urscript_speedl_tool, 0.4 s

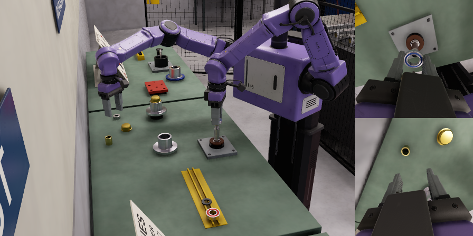R -274 615 1342, 1 100 0, 53 0 85, 55. L 126 636 1274, 0 100 -1, 29 1 96, 41. Base. Camera 766, -2 44 90, 100 4 0

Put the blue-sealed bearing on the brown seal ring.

speedl(in_tool([0.000, 0.000, 0.000, 0.00, 0.00, 0.00]), a=5) # right
rq_move(106) # right
speedl(in_tool([0.000, 0.001, 0.006, -0.01, -0.01, 0.01]), a=5) # left
rq_move(172) # left
set_base([0.000, 0.000, 0.000])
